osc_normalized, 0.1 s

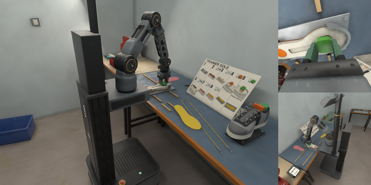R 450 91 60, 11 10 -99, 99 -6 10, 43. Base. Camera -367 -874 599, 46 76 -45, 86 -51 1

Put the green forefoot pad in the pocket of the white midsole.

[0.002, 0.000, -0.012, -0.038, 0.033, 0.000, 0.30, 0.000, 0.000, 0.000]
